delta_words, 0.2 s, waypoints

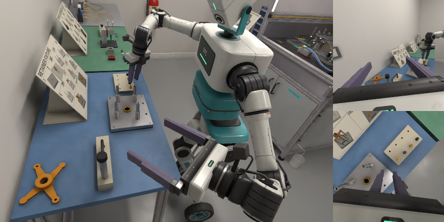R -113 571 925, -16 98 13, 64 0 77, 32. L 7 365 329, -81 7 58, 58 -2 81, 128. Base. Camera 709, 7 64 76, 99 -11 0

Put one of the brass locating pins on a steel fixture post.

R left 6 down 15 away 18 tipaway 1 ccw 9 tipleft 2 L right 0 tipaway 0 B500500500
